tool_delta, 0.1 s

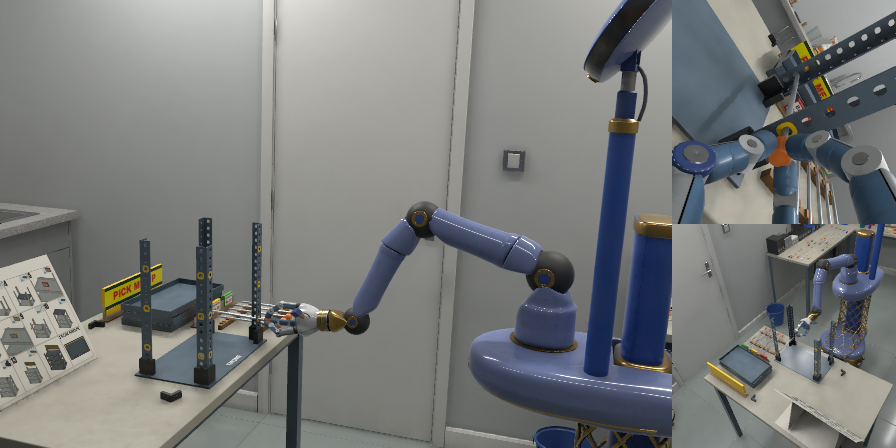R -161 659 1884, -94 13 32, 22 -49 84, 10, tips 0 -14 146, 8 5 145, -12 8 146. Base. Camera 738, 1 20 98, 100 -3 0

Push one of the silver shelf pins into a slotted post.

R502501508500500500501t500521488i477487482m526482480 B500500500
